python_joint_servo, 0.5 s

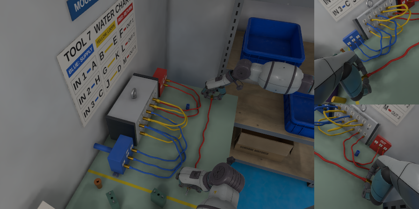R joints -3 52 2 99 58 -51 -12, 536 -519 19, 0 0 -100, 96 26 0, 2, tips 24 41 133, 27 72 135, 9 56 78. L joints 32 34 -74 126 -4 -94 83, 408 13 20, 1 0 -100, -99 -13 -1, 2, tips 25 -42 133, 27 -73 135, 9 -56 78. Torso joints 570. Base. Camera 299 428 961, 37 -58 -73, -85 -53 0
right.servo_j([-0.056, 0.901, 0.028, 1.726, 1.016, -0.886, -0.210])
right.gripper.move(0.002)
right.move_thumb(0.024, 0.041, 0.133)
right.move_index(0.027, 0.072, 0.135)
right.move_middle(0.009, 0.056, 0.078)
left.servo_j([0.556, 0.590, -1.296, 2.191, -0.062, -1.649, 1.449])
left.gripper.move(0.002)
left.move_thumb(0.025, -0.042, 0.133)
left.move_index(0.027, -0.073, 0.135)
left.move_middle(0.009, -0.056, 0.078)
torso.move(0.570)
base.move(0.000, 0.000, 0.000)

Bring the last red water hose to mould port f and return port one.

right.servo_j([-0.060, 0.915, 0.040, 1.750, 1.020, -0.904, -0.191])
right.gripper.move(0.000)
right.move_thumb(0.025, 0.047, 0.130)
right.move_index(0.028, 0.066, 0.132)
right.move_middle(0.009, 0.055, 0.079)
left.servo_j([0.579, 0.589, -1.291, 2.214, -0.026, -1.679, 1.434])
left.gripper.move(0.000)
left.move_thumb(0.026, -0.049, 0.131)
left.move_index(0.028, -0.066, 0.133)
left.move_middle(0.009, -0.055, 0.079)
